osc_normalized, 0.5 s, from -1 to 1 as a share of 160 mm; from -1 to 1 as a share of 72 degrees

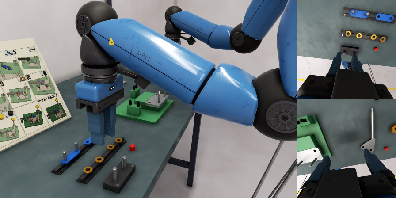R 508 -400 121, 0 0 -100, 0 -100 0, 94. L 440 200 124, 0 0 -100, 0 -100 0, 30. Base. Camera 177 552 379, 38 -84 -37, -90 -42 3

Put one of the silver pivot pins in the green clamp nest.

[0.000, 0.000, 0.000, 0.000, 0.000, 0.000, -1.00, -0.112, 0.069, -0.032, 0.000, 0.000, 0.000, 0.37, 0.000, 0.000, 0.000]
